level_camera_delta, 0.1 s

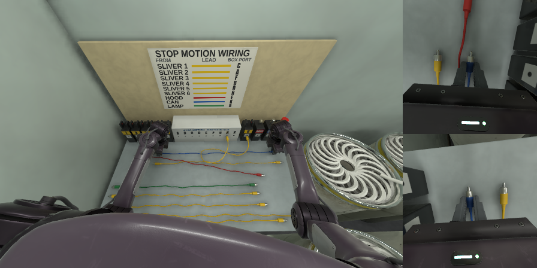R 413 666 394, 26 96 0, 1 0 -100, 13. L -241 664 383, -26 96 0, -1 0 100, 13. Base. Head 10 52. Camera 680, 0 79 61, 100 0 0

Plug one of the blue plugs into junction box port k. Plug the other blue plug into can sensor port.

R499497501500498500487 L501495500500502500487 B500500500
